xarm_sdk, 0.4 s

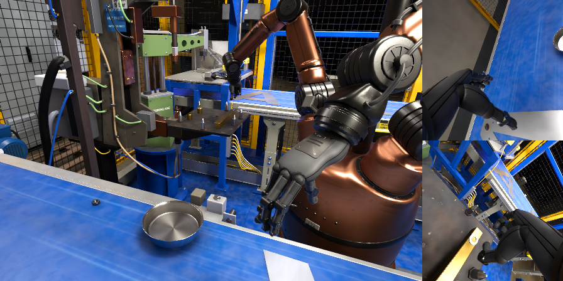R 126 -603 171, -1 0 -100, -70 -71 1, 20, tips 13 17 90, 14 63 91, 5 36 62, -8 34 55. L 501 257 240, 0 0 -100, -99 -12 0, 81, tips 13 10 103, 18 -89 104, 3 -89 105, -11 -90 102. Camera 724 482 463, -37 -84 -38, -92 40 2
right.set_servo_cartesian([125.7, -603.0, 170.7, 179.4, 0.3, -44.8])
right.set_gripper_position(215)
right.move_thumb(13.4, 16.6, 90.1)
right.move_index(13.6, 62.8, 91.5)
right.move_middle(5.0, 36.3, 62.3)
right.move_ring(-8.3, 33.9, 55.3)
left.set_servo_cartesian([500.7, 256.6, 239.7, -179.9, 0.0, -83.2])
left.set_gripper_position(850)
left.move_thumb(12.6, 10.3, 103.3)
left.move_index(17.7, -89.0, 104.3)
left.move_middle(3.4, -89.5, 105.3)
left.move_ring(-10.6, -90.1, 102.1)

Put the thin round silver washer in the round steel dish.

right.set_servo_cartesian([123.7, -602.7, 170.1, 179.5, 0.3, -44.8])
right.set_gripper_position(212)
right.move_thumb(13.4, 16.5, 90.1)
right.move_index(13.0, 62.2, 91.5)
right.move_middle(5.0, 36.3, 62.4)
right.move_ring(-8.3, 33.9, 55.4)
left.set_servo_cartesian([499.2, 256.6, 238.8, -179.9, 0.0, -83.2])
